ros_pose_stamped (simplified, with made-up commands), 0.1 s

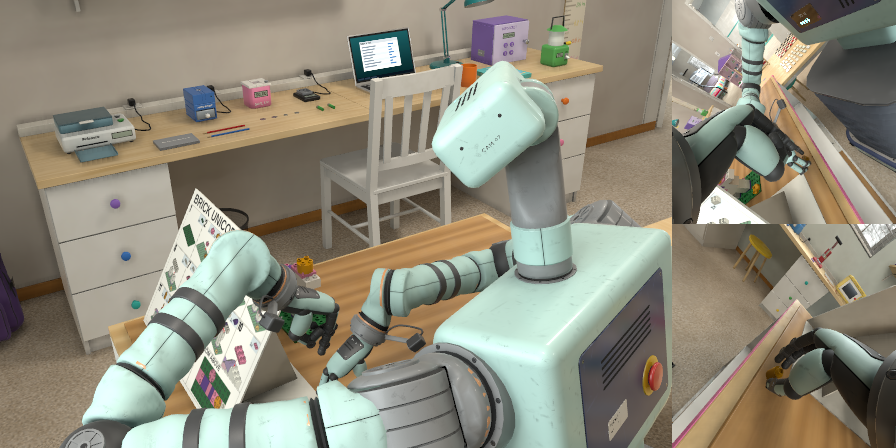R 391 8 30, 0 2 -100, 34 94 3, 24, tips 13 21 104, 20 57 106, 5 58 105. L 349 100 211, -1 -3 -100, 26 97 -3, 0, tips 18 -37 67, 15 -40 105, 5 -37 63. Base. Camera -204 643 797, 61 -65 -45, -74 -67 -4
right_pose: {position: {x: 0.3906, y: 0.0078, z: 0.0300}, orientation: {x: 0.174, y: 0.985, z: 0.013, w: 0.000}}
right_gripper: {position: 0.0236}
right_thumb: {thumb_x: 0.0126, thumb_y: 0.0214, thumb_z: 0.1042}
right_index: {index_x: 0.0196, index_y: 0.0573, index_z: 0.1056}
right_middle: {middle_x: 0.0052, middle_y: 0.0580, middle_z: 0.1052}
left_pose: {position: {x: 0.3492, y: 0.0996, z: 0.2114}, orientation: {x: -0.131, y: -0.991, z: 0.014, w: 0.005}}
left_gripper: {position: 0.0000}
left_thumb: {thumb_x: 0.0176, thumb_y: -0.0373, thumb_z: 0.0673}
left_index: {index_x: 0.0147, index_y: -0.0402, index_z: 0.1045}
left_middle: {middle_x: 0.0050, middle_y: -0.0366, middle_z: 0.0627}
base: {forward: 0.0000, left: 0.0000, turn_left: 0.000}

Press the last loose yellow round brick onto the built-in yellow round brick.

right_pose: {position: {x: 0.3907, y: 0.0082, z: 0.0273}, orientation: {x: 0.175, y: 0.985, z: 0.013, w: 0.001}}
right_gripper: {position: 0.0239}
right_thumb: {thumb_x: 0.0124, thumb_y: 0.0211, thumb_z: 0.1043}
right_middle: {middle_x: 0.0053, middle_y: 0.0582, middle_z: 0.1053}
left_pose: {position: {x: 0.3491, y: 0.0996, z: 0.2114}, orientation: {x: -0.131, y: -0.991, z: 0.014, w: 0.005}}
left_thumb: {thumb_x: 0.0184, thumb_y: -0.0376, thumb_z: 0.0673}
left_index: {index_x: 0.0146, index_y: -0.0401, index_z: 0.1052}
left_middle: {middle_x: 0.0050, middle_y: -0.0366, middle_z: 0.0626}
base: {forward: 0.0000, left: -0.0002, turn_left: 0.000}
